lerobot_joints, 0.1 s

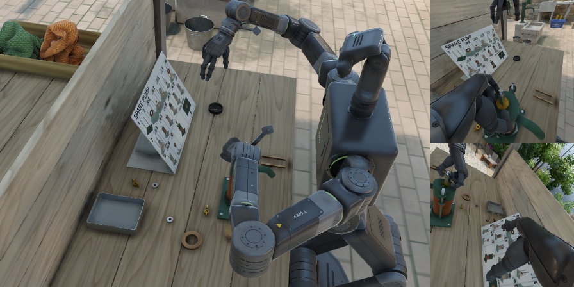R joints 87 71 -62 100 112 -76 -28, 449 -304 1105, 4 7 -100, 53 85 9, 96, tips 15 -12 123, 24 103 125, 7 106 125, -10 40 66, -21 39 60. L joints 96 46 -97 132 79 -40 60, 303 -7 998, -36 -37 -86, -74 67 2, 26, tips 16 -19 106, 16 -76 108, 6 -44 74, -10 -41 65, -21 -38 58. Torso joints 294. Base. Camera 318 943 2000, 6 -70 -71, -99 -15 6
{"right_j1.pos": 87.0, "right_j2.pos": 71.4, "right_j3.pos": -62.0, "right_j4.pos": 99.6, "right_j5.pos": 112.4, "right_j6.pos": -76.0, "right_j7.pos": -28.2, "right_grip.pos": 100, "right_thumb_x.pos": 14.7, "right_thumb_y.pos": -12.0, "right_thumb_z.pos": 123.0, "right_index_x.pos": 23.7, "right_index_y.pos": 103.3, "right_index_z.pos": 125.1, "right_middle_x.pos": 6.5, "right_middle_y.pos": 106.0, "right_middle_z.pos": 125.4, "right_ring_x.pos": -9.8, "right_ring_y.pos": 40.3, "right_ring_z.pos": 65.8, "right_little_x.pos": -21.2, "right_little_y.pos": 39.3, "right_little_z.pos": 59.6, "left_j1.pos": 95.5, "left_j2.pos": 46.1, "left_j3.pos": -96.6, "left_j4.pos": 132.3, "left_j5.pos": 78.5, "left_j6.pos": -40.1, "left_j7.pos": 60.3, "left_grip.pos": 27, "left_thumb_x.pos": 16.5, "left_thumb_y.pos": -18.8, "left_thumb_z.pos": 106.4, "left_index_x.pos": 16.1, "left_index_y.pos": -76.3, "left_index_z.pos": 107.7, "left_middle_x.pos": 6.0, "left_middle_y.pos": -43.9, "left_middle_z.pos": 73.8, "left_ring_x.pos": -9.8, "left_ring_y.pos": -40.8, "left_ring_z.pos": 65.3, "left_little_x.pos": -21.4, "left_little_y.pos": -38.4, "left_little_z.pos": 58.3, "t1.pos": 294.2, "forward.pos": 0.0, "left.pos": 0.0, "turn_left.pos": 0.0}

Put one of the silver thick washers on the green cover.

{"right_j1.pos": 87.1, "right_j2.pos": 71.4, "right_j3.pos": -62.0, "right_j4.pos": 99.6, "right_j5.pos": 112.3, "right_j6.pos": -76.0, "right_j7.pos": -28.1, "right_grip.pos": 100, "right_thumb_x.pos": 14.5, "right_thumb_y.pos": -12.3, "right_thumb_z.pos": 123.3, "right_index_x.pos": 23.2, "right_index_y.pos": 105.0, "right_index_z.pos": 124.4, "right_middle_x.pos": 6.5, "right_middle_y.pos": 106.0, "right_middle_z.pos": 125.7, "right_ring_x.pos": -10.0, "right_ring_y.pos": 40.6, "right_ring_z.pos": 65.0, "right_little_x.pos": -20.8, "right_little_y.pos": 39.6, "right_little_z.pos": 59.1, "left_j1.pos": 98.6, "left_j2.pos": 48.0, "left_j3.pos": -94.2, "left_j4.pos": 131.0, "left_j5.pos": 87.4, "left_j6.pos": -41.9, "left_j7.pos": 54.6, "left_grip.pos": 27, "left_thumb_x.pos": 16.1, "left_thumb_y.pos": -18.6, "left_thumb_z.pos": 106.4, "left_index_x.pos": 16.1, "left_index_y.pos": -75.1, "left_index_z.pos": 107.6, "left_middle_x.pos": 5.8, "left_middle_y.pos": -44.1, "left_middle_z.pos": 73.4, "left_ring_x.pos": -9.9, "left_ring_y.pos": -40.9, "left_ring_z.pos": 65.5, "left_little_x.pos": -21.4, "left_little_y.pos": -38.9, "left_little_z.pos": 59.2, "t1.pos": 294.2, "forward.pos": 0.0, "left.pos": 0.0, "turn_left.pos": 0.0}
